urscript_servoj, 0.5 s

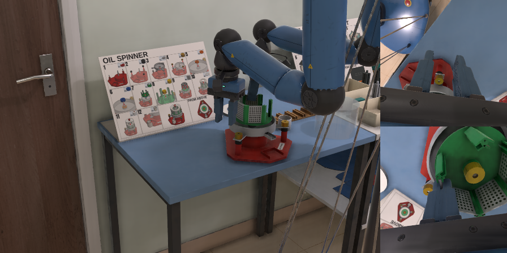R joints -20 -4 106 3 -95 -20, 417 -85 155, 11 9 -99, -64 77 0, 2. L joints -10 -14 121 0 -107 -70, 337 172 183, 0 0 -100, 99 17 0, 32. Torso joints 845. Base. Camera -423 1219 749, 59 -69 -42, -76 -65 -1
servoj([-0.3434, -0.0630, 1.8486, 0.0440, -1.6540, -0.3476]) # right
rq_move(250) # right
servoj([-0.1710, -0.2513, 2.1187, -0.0034, -1.8662, -1.2288]) # left
rq_move(169) # left
set_torso([0.845])
set_base([0.000, 0.000, 0.0000])

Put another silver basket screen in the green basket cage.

servoj([-0.3380, -0.0628, 1.8451, 0.0531, -1.6522, -0.3512]) # right
rq_move(209) # right
set_base([0.000, 0.000, 0.0001])
